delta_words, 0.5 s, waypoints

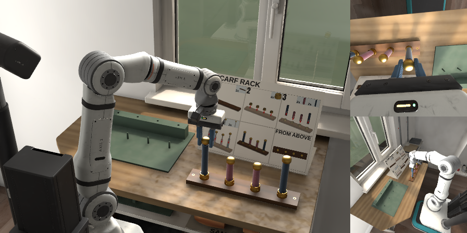R 92 870 1309, 0 100 0, -93 0 36, 29. Base. Camera 1038, -1 51 86, 100 1 0

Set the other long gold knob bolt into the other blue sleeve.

R left 1 down 3 away 1 close 29 B500500500
